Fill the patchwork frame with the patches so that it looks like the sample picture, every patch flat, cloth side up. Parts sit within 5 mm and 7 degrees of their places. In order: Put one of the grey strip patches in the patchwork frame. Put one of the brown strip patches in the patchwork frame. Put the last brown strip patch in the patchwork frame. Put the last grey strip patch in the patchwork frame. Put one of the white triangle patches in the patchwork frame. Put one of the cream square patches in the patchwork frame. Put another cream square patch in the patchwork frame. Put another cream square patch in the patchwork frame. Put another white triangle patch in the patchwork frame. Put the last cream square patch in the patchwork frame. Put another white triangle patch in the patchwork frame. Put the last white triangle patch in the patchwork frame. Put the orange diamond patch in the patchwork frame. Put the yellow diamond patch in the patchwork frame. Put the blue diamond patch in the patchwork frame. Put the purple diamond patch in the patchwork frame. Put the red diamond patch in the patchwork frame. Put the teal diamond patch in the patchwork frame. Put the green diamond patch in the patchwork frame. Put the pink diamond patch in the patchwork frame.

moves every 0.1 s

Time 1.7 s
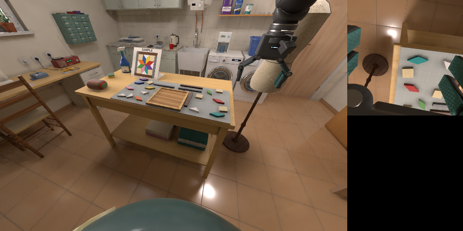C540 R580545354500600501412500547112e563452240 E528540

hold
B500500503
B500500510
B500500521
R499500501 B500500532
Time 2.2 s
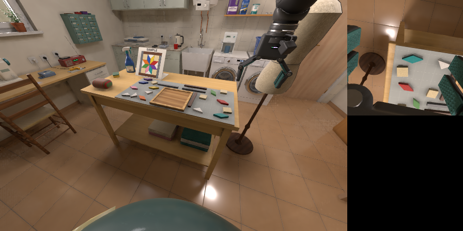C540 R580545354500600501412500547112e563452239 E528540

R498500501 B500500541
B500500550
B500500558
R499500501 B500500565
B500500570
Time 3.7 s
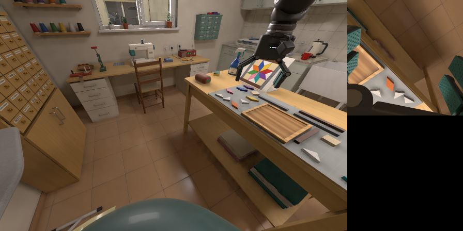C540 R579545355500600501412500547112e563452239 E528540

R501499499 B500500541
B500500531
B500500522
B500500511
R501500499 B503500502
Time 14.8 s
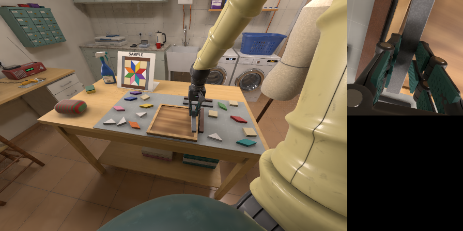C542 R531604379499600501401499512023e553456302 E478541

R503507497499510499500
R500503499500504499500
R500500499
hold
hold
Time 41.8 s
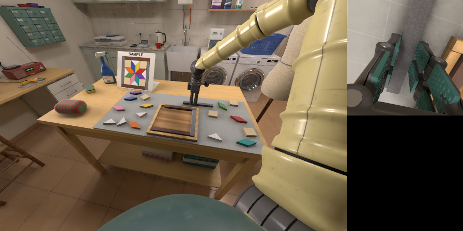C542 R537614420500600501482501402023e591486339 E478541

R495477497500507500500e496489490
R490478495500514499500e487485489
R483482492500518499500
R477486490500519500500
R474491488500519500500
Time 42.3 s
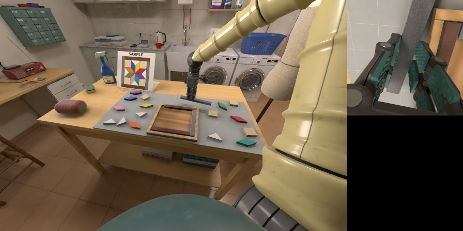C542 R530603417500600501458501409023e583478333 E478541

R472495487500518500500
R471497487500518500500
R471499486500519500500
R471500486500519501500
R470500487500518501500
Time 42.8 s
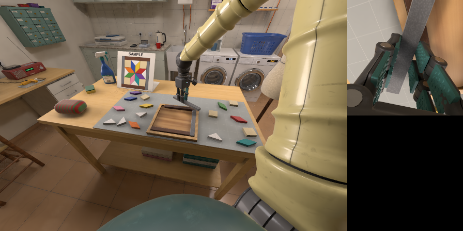C542 R514602410500600501429501430023e564471329 E478541

R471499487500518500500
R471499486500519500500
R470499486500519500500
R471500487500518501500e470495492
R471500487500518501500e472496491
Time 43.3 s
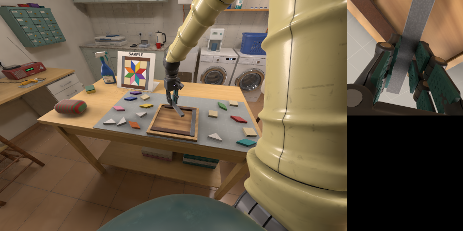C542 R498602403500600501409501459023e545467323 E478541

R472500487500519500500
R473500487500519500500
R475501488500518500500
R480503490500518501500
R483506493500518501500
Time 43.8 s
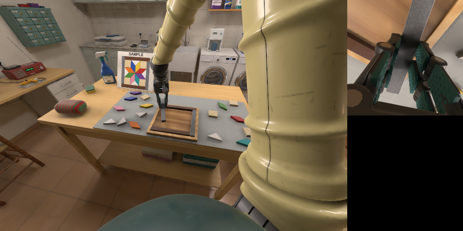C542 R484603396500600501400500494023e528465317 E478541

R488507495500518501500
R493508497500516500500
R497505498500510500500
R499502499500504500500
hold
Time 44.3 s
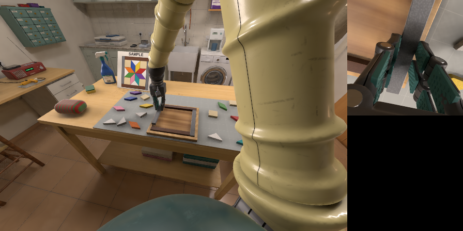C542 R480606394500600501401500517023e519466315 E478541

hold
R500500500500500500500
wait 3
R500501499
R500503498499501500500
R500504498
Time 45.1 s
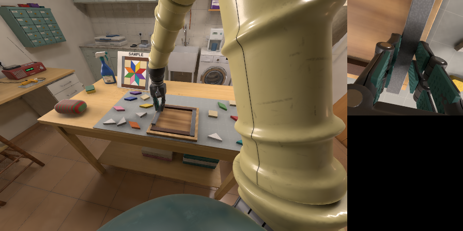C542 R481607394500600500402500518023e519467315 E478541

R500505500
R500505500
R500505499
R501505498
R501504498
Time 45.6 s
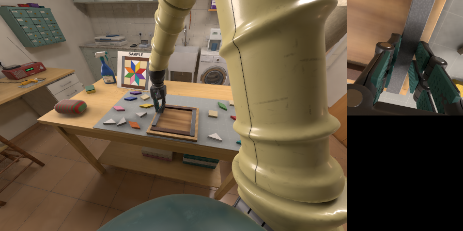C542 R481610394500600500402500518023e519468317 E478541

R500504500
R499505501
R499505501
hold
R500501500
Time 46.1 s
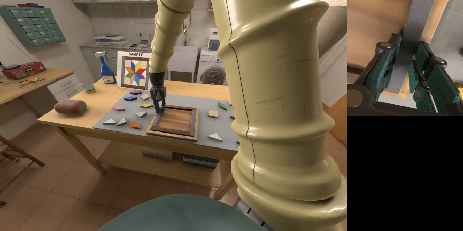C542 R481612394500600500402500518023e518469318 E478541

hold
R499500500500501500500
hold
hold
R500500500500500500514
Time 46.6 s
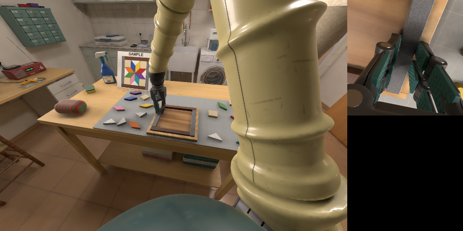C542 R481612394500600500402500518023e517469318 E478541

R500500500500500500506
hold
hold
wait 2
R497490499500499500500
R493482499500498500540
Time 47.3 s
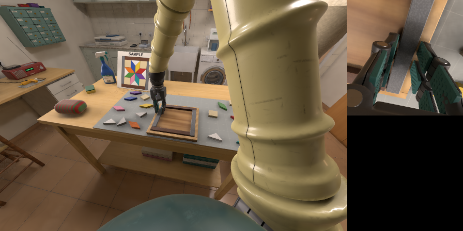C542 R480611394500600500402500518029e518468317 E478541

R481483496500495500540
R467490494500493500540
R456496494500492500534
R452499493500492500500
R456503493500492500500
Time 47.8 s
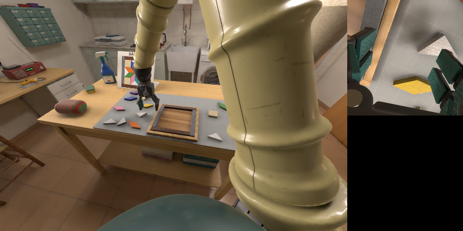C542 R462605391500600501400500506084e510469314 E478541

R463507494500492501500
R474511496500491501500
R485513498500492501500
R494508499500495501500
R499502500
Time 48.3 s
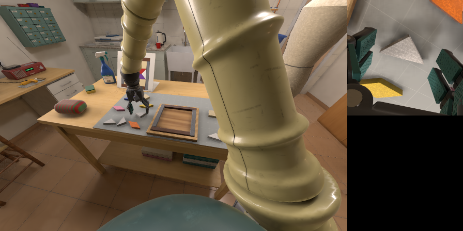C542 R450610389500600500400500492084e504473317 E478541

hold
hold
hold
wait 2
R501500500
hold
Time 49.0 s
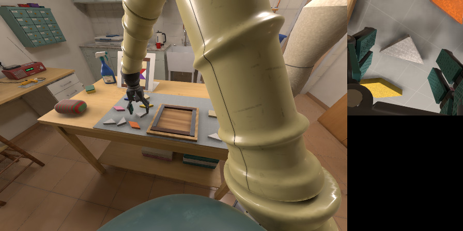C542 R450610389500600501400500491084e505473317 E478541

hold
hold
R500507499
R500514499e498506508
R500514500
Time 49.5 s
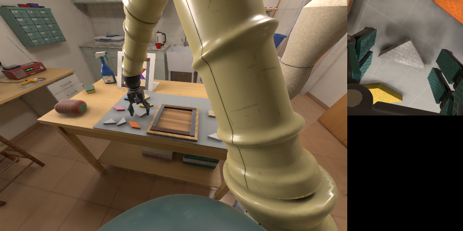C542 R450614389500600500400500491084e504474319 E478541

R500508501
R500503500
hold
R500500500500500500486
hold
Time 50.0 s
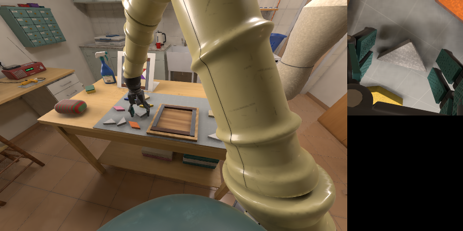C542 R450616389500600500400500491078e504475320 E478541

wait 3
R500500500500500500496
hold
hold
R500492499
R501483500
R508475501500502500500
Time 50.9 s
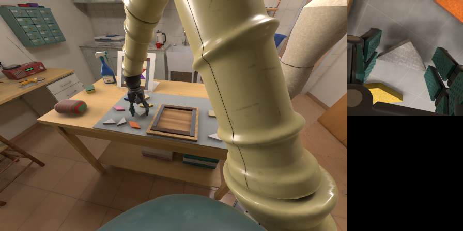C542 R450612389499600501400500491073e505474318 E478541

R517473502500504500500
R531479504500504500500
R542487505500505500500
R548495506500505500500
R549498506500505499500
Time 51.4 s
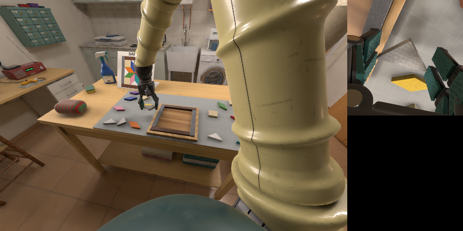C542 R468603392499600501400499500073e517467315 E478541

R549499507500506499500
R549500507500506499500
R548500506500505499500
R548500506500505499500
R544501505500505499500
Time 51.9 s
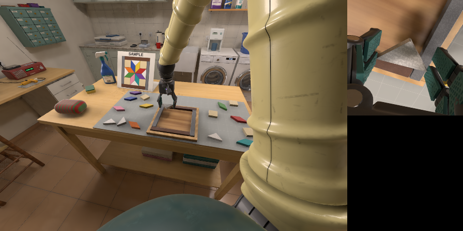C542 R495603395499600501401499510073e531463315 E478541

R539503505500505499500e521498504
R528507504500505499500e513501506
R516511502500505500500e503503506
R507508501e498503504
R502503500e498501501
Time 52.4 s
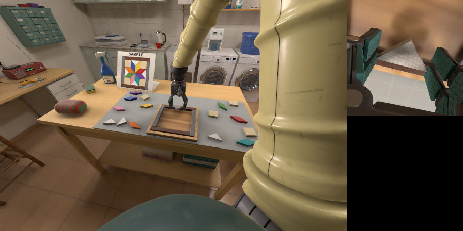C542 R508607397500600501402499518073e538464317 E478541

R501500500500501500500e499500500
hold
hold
hold
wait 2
R499502500500499499500
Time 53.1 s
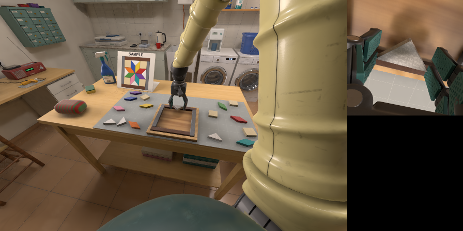C542 R509607397499600501402499519073e537464317 E478541

R499505500
R499505500501500499500
R500504500
R500504500
R500505500
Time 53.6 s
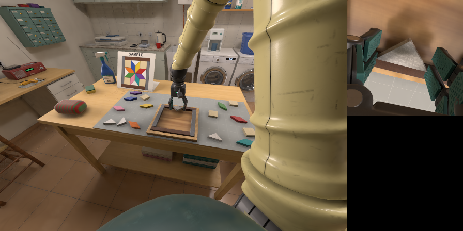C542 R508610398501600501402501519073e535465319 E478541

R500505501
R500504501
R500502500
hold
hold
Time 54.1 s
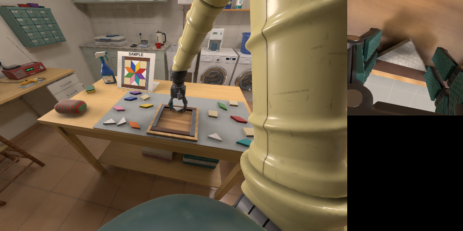C542 R509611398501600501402501519073e535466320 E478541

hold
R500500500500500500514
R500500500500500500507
hold
hold
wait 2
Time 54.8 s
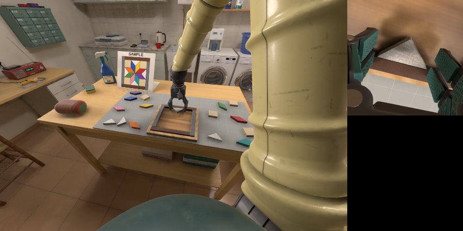C542 R509612398501600501402501519080e535466320 E478541

R502489500
R506479501500500500484
R520478504
R534484508
R545492511e534498502
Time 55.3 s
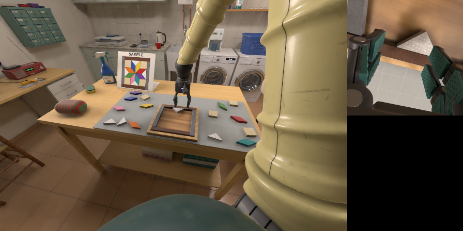C542 R517603400501600501402500519064e542463316 E478541

R550497512e536501505
R552499512e533503506
R551500512
R551500512
R551500512500501500500
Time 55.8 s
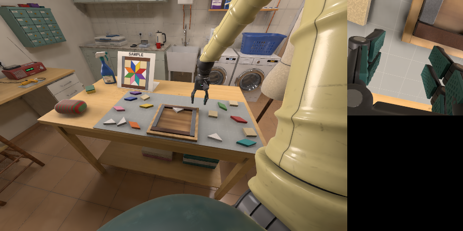C542 R545603407500600501402500519064e561464319 E478541

R552499512
R551500511
R551500512
R551500512
R551500512e530510504
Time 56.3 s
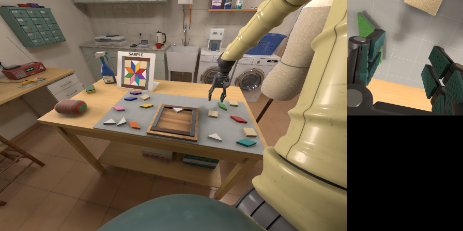C542 R574603414500600501402499519064e578468321 E478541

R551500512e530511504
R551500512e528512504
R550501512500500499500e527513505
R545505511
R538510509
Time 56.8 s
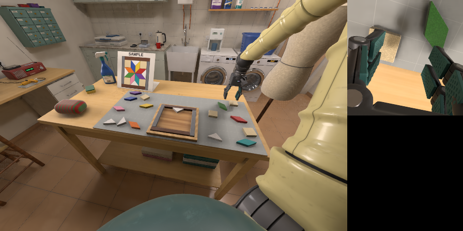C542 R601604420500600500402500519064e594475323 E478541

R526514506
R513515503
R504510501
hold
R499499499500500500500
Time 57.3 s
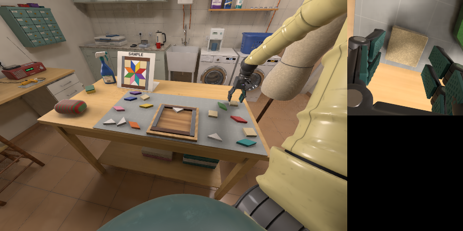C542 R609610422500600500402500519064e598479327 E478541

hold
R500500500
R499506499
R499512498500501500500
R500512498
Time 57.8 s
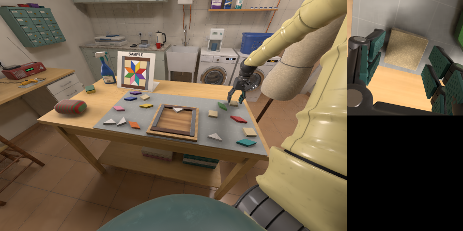C542 R609613422500600500402500520064e599480328 E478541

R500508499
hold
R499500499
R499500500500500500486
hold
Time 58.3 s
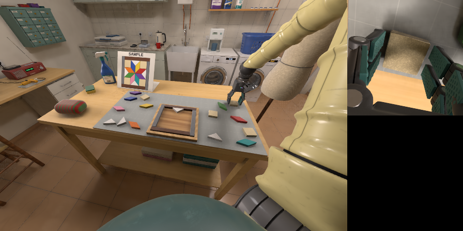C542 R609615422500600500402500520064e599481329 E478541

hold
hold
hold
R500499499500500500495
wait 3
R499499500
hold
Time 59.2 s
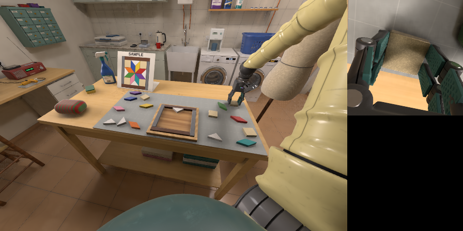C542 R609615422500600500402500520054e599481329 E478541

R498499500
hold
hold
hold
R500489499
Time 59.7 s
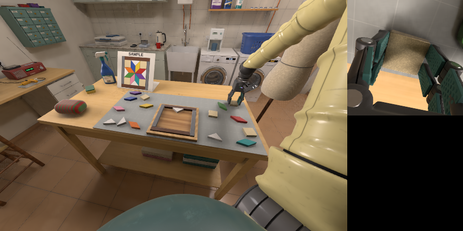C542 R609615422500600500402500520054e599481329 E478541

R498479499
R488472496
R477471492
R464477487e481481484
R454487483e477483486
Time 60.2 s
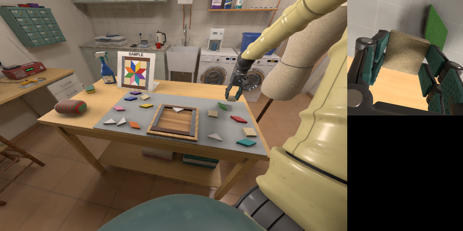C542 R597602418500600501402500520054e593473322 E478541

R450495482e473485490
R449499482e473487492
R448499482e474487492
R448499481
R449499481500499501500
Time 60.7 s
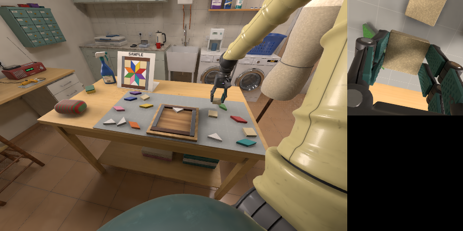C542 R569601407500600500402500520054e577465317 E478541

R448500482
R449500482
R449500482
R449499482
R449500482e475495493
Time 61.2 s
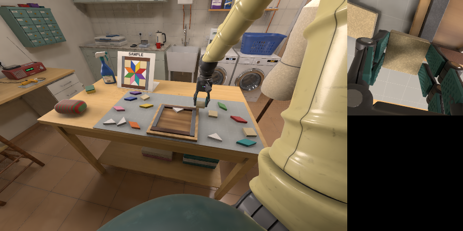C542 R541601397500600501402500519054e559461312 E478541

R453501484
R459504486
R470509489
R481512493
R492509497
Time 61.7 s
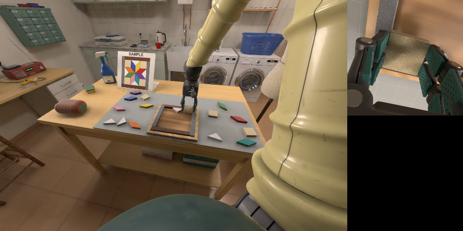C542 R524605391500600500402500519054e548460311 E478541

R497504499
hold
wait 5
R500500500
hold
R500500500
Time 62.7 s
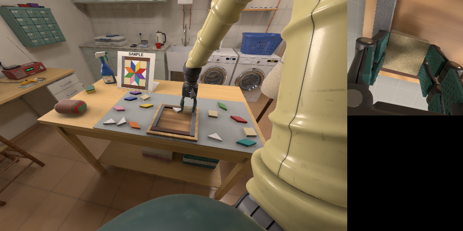C542 R524606391499600500402499519054e547460312 E478541

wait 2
R500501499
R501503499
R501505499500499500500
R500505500
R500505500
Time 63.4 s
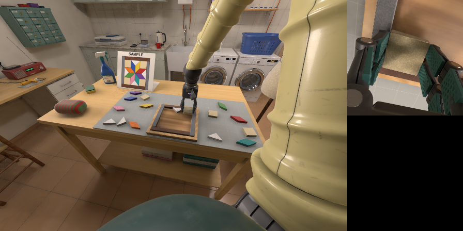C542 R524608391499600500402499519054e547461314 E478541

R500505500
R501505500
R501505501
R501504501
R501502500
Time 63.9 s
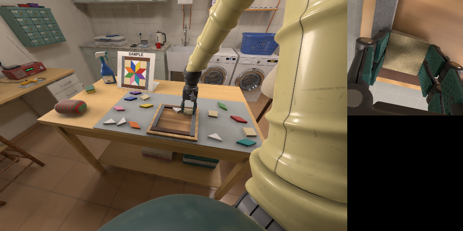C542 R525611391499600500402499518054e547462316 E478541

hold
hold
R500501500500500500514
R500501500500500500506
R500500500
hold
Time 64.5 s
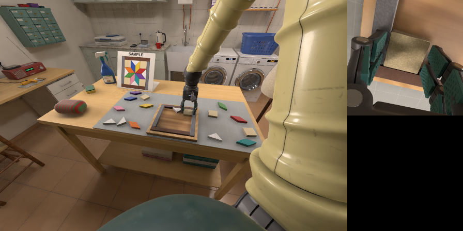C542 R525611391499600500402499518060e547462316 E478541

hold
hold
R500499500
R502491500
R506483500500501500504
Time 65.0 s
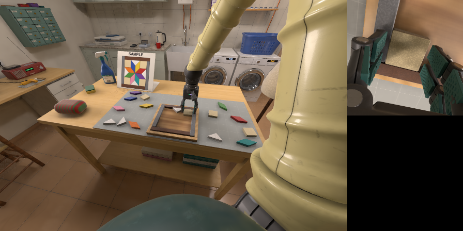C542 R526608392499600501402499519060e548462315 E478541

R518484499
R531490500500501500500
R542496501500502500500
R546499500500502499500
R547500500500502499500
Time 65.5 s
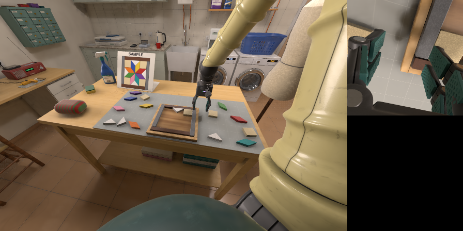C542 R543605392499600501402499521064e559460310 E478541

R546500500500502499500e528501497
R542503500500502499500e525502499
R535507500500502499500e517503502
R523511500500502499500e509504506
R513513500500502499500e503505509
